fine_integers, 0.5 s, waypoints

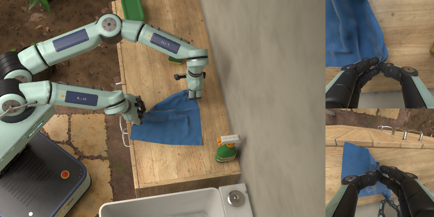R 476 460 898, 7 42 -91, -72 65 25, 0, tips 0 -6 173, 15 9 176, -15 8 176. L 594 684 879, -1 1 -100, -71 71 1, 0, tips 0 6 173, 15 -10 176, -15 -10 176. Camera 1002 -119 2509, -25 36 -90, 81 59 1
47607,46021,89849,-11013,26427,5418,0,0,-595,17300,1517,886,17620,-1517,849,17598,59390,68351,87912,11960,-28986,-213,0,0,591,17252,1517,-1038,17641,-1517,-1028,17645

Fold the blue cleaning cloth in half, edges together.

46623,46867,91495,-11016,26425,5417,0,0,1404,16172,1517,-985,16710,-1517,-886,16793,59029,68594,91624,11963,-28972,-205,0,0,-1192,16255,1517,765,16806,-1517,867,16743
